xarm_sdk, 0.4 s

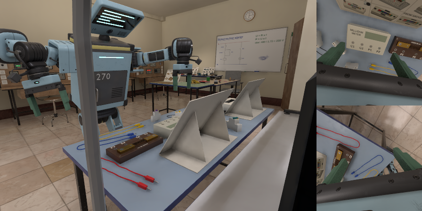R 395 -427 230, 14 13 -98, -74 -65 -19, 110. L 565 153 268, 0 0 -100, 0 -100 0, 110. Base. Camera 1098 -587 390, -68 70 -24, 72 69 -1
right.set_servo_cartesian([394.9, -426.6, 230.3, -169.0, 0.6, -48.4])
right.set_gripper_position(850)
left.set_servo_cartesian([565.4, 152.6, 268.2, 180.0, 0.0, 0.1])
left.set_gripper_position(850)
base.move(0.0, 0.0, 0.0)

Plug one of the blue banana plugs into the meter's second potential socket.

right.set_servo_cartesian([383.5, -405.6, 176.3, -163.9, 11.5, -70.4])
left.set_servo_cartesian([565.2, 152.7, 268.0, 180.0, 0.0, 0.1])
base.move(0.0, 0.1, 0.0)
